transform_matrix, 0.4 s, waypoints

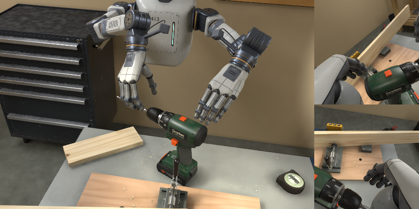R 598 35 245, 0 39 -92, 91 -38 -16, 59, tips 15 10 124, 21 84 125, 4 85 125, -12 85 122, -27 87 109. L 626 210 253, 5 -27 -96, -91 38 -16, 84, tips 15 2 125, 21 -97 126, 4 -97 125, -12 -98 122, -28 -97 106. Camera 1314 176 738, -81 -12 -58, -17 98 3
right matrix: 0.413 0.911 0.003 0.598 0.837 -0.381 0.394 0.035 0.360 -0.160 -0.919 0.245; gripper: 0.059; thumb: 0.015 0.010 0.124; index: 0.021 0.084 0.125; middle: 0.004 0.085 0.125; ring: -0.012 0.085 0.122; little: -0.027 0.087 0.109
left matrix: -0.410 -0.911 0.053 0.626 -0.883 0.382 -0.272 0.210 0.227 -0.158 -0.961 0.253; gripper: 0.084; thumb: 0.015 0.002 0.125; index: 0.021 -0.097 0.126; middle: 0.004 -0.097 0.125; ring: -0.012 -0.098 0.122; little: -0.028 -0.097 0.106

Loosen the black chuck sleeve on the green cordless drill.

right matrix: 0.471 0.882 0.025 0.612 0.781 -0.430 0.453 0.064 0.410 -0.194 -0.891 0.241
left matrix: -0.464 -0.884 0.063 0.653 -0.851 0.424 -0.311 0.200 0.248 -0.198 -0.948 0.249; gripper: 0.087; thumb: 0.015 0.004 0.124; index: 0.021 -0.098 0.126; middle: 0.004 -0.098 0.125; little: -0.028 -0.099 0.105
